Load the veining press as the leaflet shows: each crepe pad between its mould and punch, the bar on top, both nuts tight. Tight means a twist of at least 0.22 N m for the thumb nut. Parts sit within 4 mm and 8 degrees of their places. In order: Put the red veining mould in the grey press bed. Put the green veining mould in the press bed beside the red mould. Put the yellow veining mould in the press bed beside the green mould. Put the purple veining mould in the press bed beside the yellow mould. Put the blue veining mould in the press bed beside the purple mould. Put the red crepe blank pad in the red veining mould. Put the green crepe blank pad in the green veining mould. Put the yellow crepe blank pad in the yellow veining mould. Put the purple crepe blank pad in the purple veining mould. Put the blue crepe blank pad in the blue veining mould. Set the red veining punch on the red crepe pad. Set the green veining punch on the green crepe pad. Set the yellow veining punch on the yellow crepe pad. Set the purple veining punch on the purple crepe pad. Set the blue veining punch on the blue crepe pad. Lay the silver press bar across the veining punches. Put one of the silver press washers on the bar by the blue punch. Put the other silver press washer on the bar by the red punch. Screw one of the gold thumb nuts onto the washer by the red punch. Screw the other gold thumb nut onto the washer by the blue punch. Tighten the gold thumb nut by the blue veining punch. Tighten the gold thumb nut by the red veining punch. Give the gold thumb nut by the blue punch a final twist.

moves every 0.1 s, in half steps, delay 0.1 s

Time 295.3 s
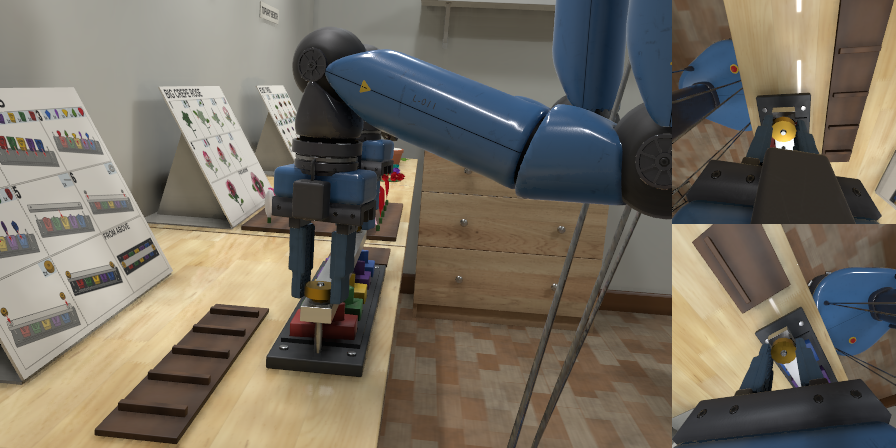C511 R514556533500600500588500453033e588512508 L503556439500600500408500540032e571512401

R500500502500516500500 L500498500500518500500
hold
R500500502500502500500
hold
hold
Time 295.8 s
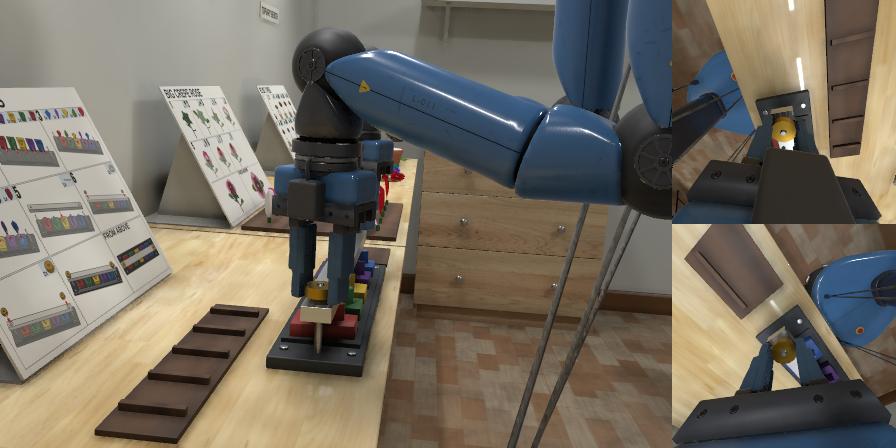C511 R514556533500600500583500445033e588512507 L503556439500600500413500549032e571512401

hold
hold
L500496502
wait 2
R502500502500524500500
R502502502500548500500
R502502502500556500500
R502502502500554500500
R504502501500534500500
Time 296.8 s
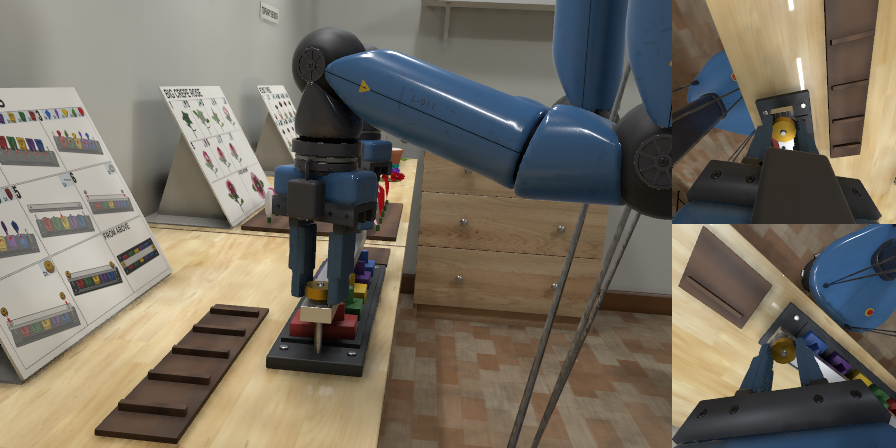C511 R514556534500600500557500418033e588512507 L503556439500600500413500549032e571512401

hold
R504502501502504500500
hold
hold
R504502499500520500500 L500496502500522500500
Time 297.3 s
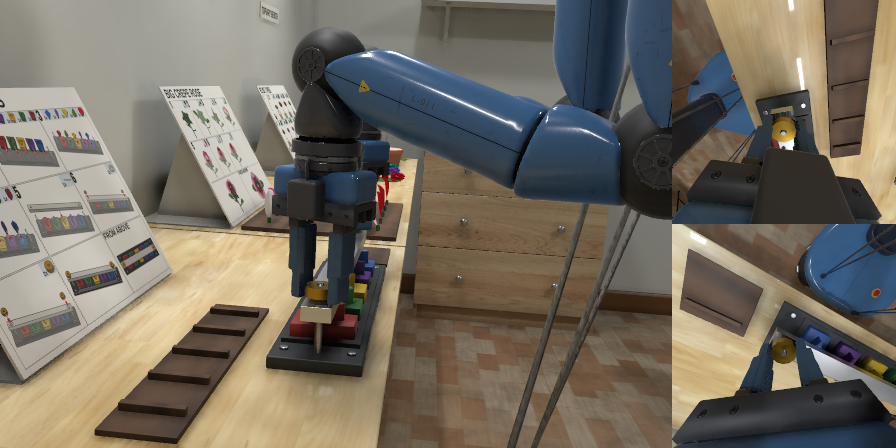C511 R514556534500600500552500415033e588512507 L503556439500600500413500549032e571512401

R504502499500540500500 L500496502500540500500
R504502499500546498500 L500496500500546500504
R503502497500542498500 L500496500500546500500
R503502497500526498500 L500498500500530500504
hold
